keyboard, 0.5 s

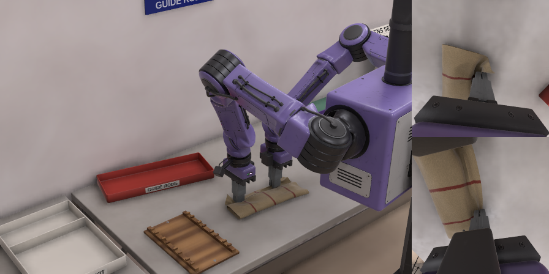R 193 1002 1608, -1 100 0, -59 -1 80, 2. L 78 1002 1523, 0 100 0, -60 -1 80, 2. Base. Camera 1815, -1 46 89, 100 2 0

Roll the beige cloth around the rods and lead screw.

R> d4 r20 s6 L> d4 r19 s5
